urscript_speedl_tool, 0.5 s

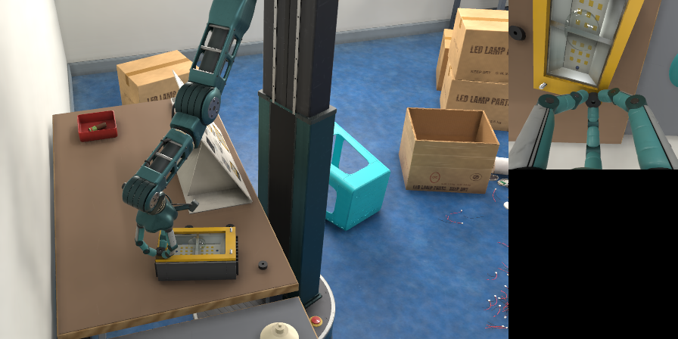R -233 1021 1075, -1 100 0, -21 0 -98, 19, tips 0 -18 152, 15 9 151, -15 9 152. Base. Camera 1117, 0 58 81, 100 0 0

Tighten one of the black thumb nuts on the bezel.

speedl(in_tool([0.000, -0.002, 0.000, 0.01, 0.00, 2.13]), a=5)
rq_move(249)
set_thumb([0.000, 0.000, 0.000])
set_index([0.000, 0.000, 0.000])
set_middle([0.000, 0.000, 0.000])
set_base([0.000, 0.000, 0.000])
